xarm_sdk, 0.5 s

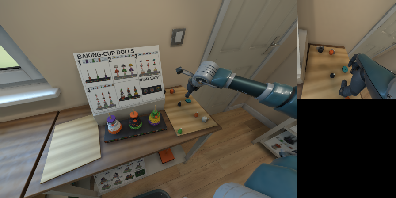R 523 -363 896, 6 8 -99, 81 -59 0, 29, tips 16 16 107, 16 77 108, 6 43 74, -10 40 66, -21 39 59. Base. Head -14 43. Camera 132 -25 1282, 71 -18 -68, -25 -97 0
arm.set_servo_cartesian([523.2, -363.4, 895.5, -179.9, -5.9, 53.8])
arm.set_gripper_position(257)
arm.move_thumb(16.1, 16.4, 106.7)
arm.move_index(16.1, 77.4, 107.8)
arm.move_middle(6.3, 43.5, 73.9)
arm.move_ring(-10.1, 40.1, 66.1)
arm.move_little(-21.5, 38.9, 59.3)
base.move(0.0, 0.0, 0.0)
head.move(-14.4, 43.1)

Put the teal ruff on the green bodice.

arm.set_servo_cartesian([560.5, -433.1, 828.7, -180.2, -6.1, 52.7])
arm.set_gripper_position(258)
arm.move_thumb(16.0, 16.1, 106.6)
arm.move_index(16.0, 77.1, 107.8)
arm.move_middle(6.3, 43.5, 74.0)
arm.move_ring(-10.1, 40.8, 65.3)
arm.move_little(-21.2, 38.7, 59.1)
base.move(0.0, -0.2, 0.0)
